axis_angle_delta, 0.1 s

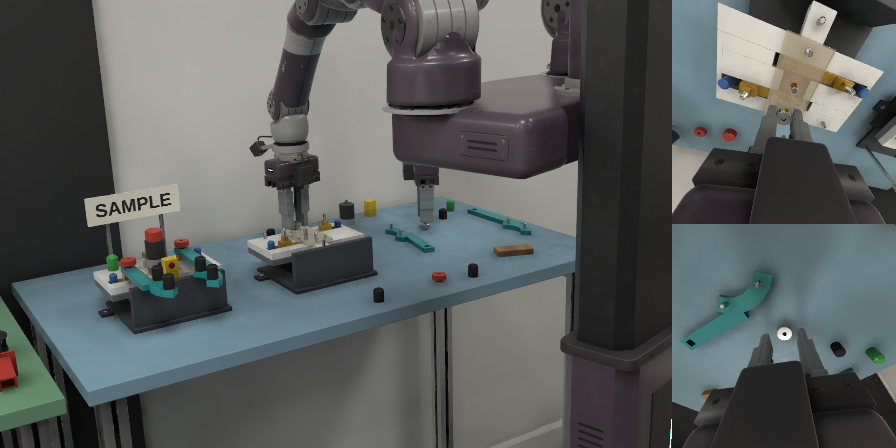R 483 -293 36, 1 -1 -100, 72 -70 1, 37. L 537 29 86, 1 0 -100, 10 99 0, 22. Base. Camera -671 1072 527, 70 -66 -27, -70 -71 -5

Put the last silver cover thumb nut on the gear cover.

right position: 0.0 0.0 0.0
left position: -0.1 -0.1 0.0; rotation: 0.10 0.11 0.99 0.5; gripper: 3.6
base: 0.0 0.0 0.0
